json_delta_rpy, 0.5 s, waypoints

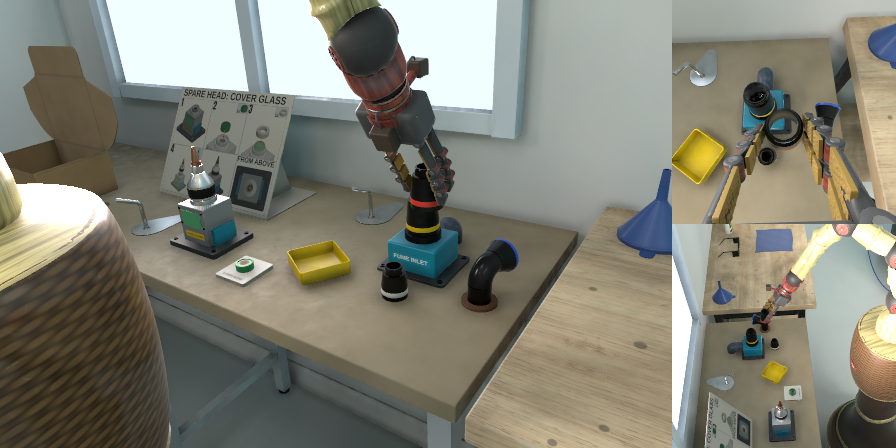R 527 -367 206, 52 -11 -85, -21 -98 0, 51. Base. Camera -232 -583 515, 81 40 -43, 41 -91 -8

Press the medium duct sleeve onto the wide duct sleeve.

{"arm": {"position": {"x": 82.9, "y": 30.6, "z": 15.8}, "rotation": {"roll": 0.1, "pitch": -0.1, "yaw": 6.9}, "grip": 0.26}, "base": {"forward": -0.1, "left": -0.6, "turn_left": 0.0}}
